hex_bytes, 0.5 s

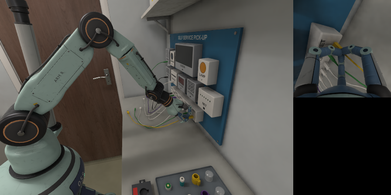R 184 430 625, 67 74 8, -74 67 -9, 0, tips 0 -9 131, 7 2 135, -8 2 135. Base. Camera 539, -4 42 91, 100 9 0

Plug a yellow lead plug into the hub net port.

8078497C5800800800FBB8007F280180B80F81E7F380781D800800800
